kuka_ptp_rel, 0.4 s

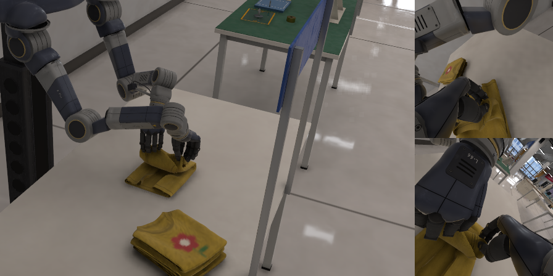R joints 4 48 -12 59 46 -97 -73, 561 -78 86, 0 0 -100, 4 100 0, 0, tips 17 42 122, 22 57 125, 4 56 125, -13 50 122, -28 52 109. L joints -12 32 -21 87 36 -87 -36, 442 -85 87, 0 0 -100, -22 98 0, 0, tips 16 -44 122, 22 -57 126, 4 -56 125, -13 -51 121, -27 -53 109. Torso joints 588. Base. Camera 1145 -1489 1051, -29 82 -50, 91 39 11

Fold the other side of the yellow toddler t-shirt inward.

R: PTP_REL {A1 2.67, A2 -1.04, A3 0.18, A4 -3.02, A5 -0.25, A6 1.21, A7 -5.05}
L: PTP_REL {A1 -3.07, A2 0.27, A3 -1.01, A4 -5.43, A5 -1.07, A6 5.90, A7 0.46}
